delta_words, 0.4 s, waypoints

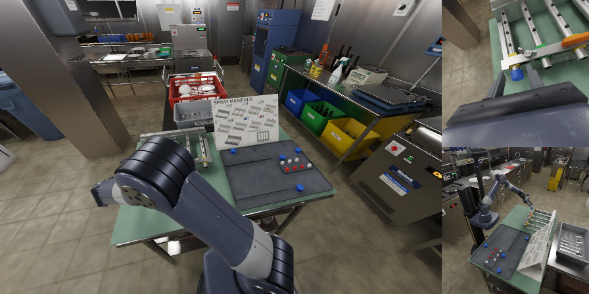R -382 559 398, -16 64 75, 98 0 21, 47. Base. Camera 656, 0 69 72, 100 0 0

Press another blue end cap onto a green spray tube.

R right 71 up 12 near 1 tipnear 8 ccw 2 tipright 3 close 5 B500500500
